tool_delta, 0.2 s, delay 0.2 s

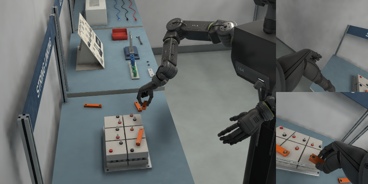R 13 948 1487, -10 96 -27, -98 -5 18, 14, tips 13 25 104, 20 52 105, 5 52 105, -9 36 48, -18 35 43. L 279 716 970, -63 64 45, 53 -6 84, 81, tips 13 10 103, 18 -89 104, 3 -89 105, -11 -90 102, -24 -88 86. Base. Camera 1112, -1 51 86, 100 2 0

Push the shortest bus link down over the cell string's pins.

R604546530510502467486t500508498i500496499m500495498r500500499l500500499 L500500500500500500500 B500500500
